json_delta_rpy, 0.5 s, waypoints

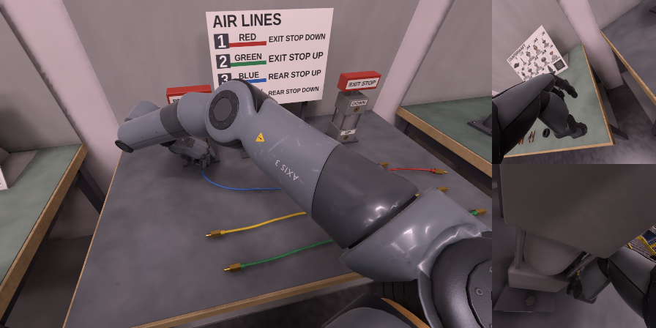R 646 -156 21, 6 -9 -99, -57 -82 4, 2, tips 17 32 107, 25 57 109, 6 45 64, -14 43 57. L 439 373 163, 0 0 -100, -100 -1 0, 38, tips 17 -9 123, 27 -84 125, 6 -44 75, -13 -40 67. Base. Head -28 42. Camera 123 -39 493, 66 -35 -67, -47 -88 0

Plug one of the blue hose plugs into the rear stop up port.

{"right": {"position": {"x": 4.7, "y": -2.5, "z": 0.9}, "rotation": {"roll": -0.6, "pitch": -2.2, "yaw": 0.0}, "grip": 0.00, "thumb": {"thumb_x": 4.1, "thumb_y": 13.6, "thumb_z": -6.8}, "index": {"index_x": -1.0, "index_y": -15.0, "index_z": -8.9}, "middle": {"middle_x": 0.0, "middle_y": 0.0, "middle_z": 0.1}, "ring": {"ring_x": 0.0, "ring_y": 0.0, "ring_z": 0.1}}, "left": {"position": {"x": 0.6, "y": -0.1, "z": -0.3}, "thumb": {"thumb_x": 0.1, "thumb_y": 0.1, "thumb_z": 0.0}, "index": {"index_x": 0.4, "index_y": -0.2, "index_z": 0.0}, "middle": {"middle_x": 0.0, "middle_y": 0.0, "middle_z": 0.1}, "ring": {"ring_x": -0.4, "ring_y": 0.1, "ring_z": -0.4}}, "base": {"forward": 0.3, "left": 0.0, "turn_left": 0.0}, "head": {"pan": 0.1, "tilt": 0.0}}
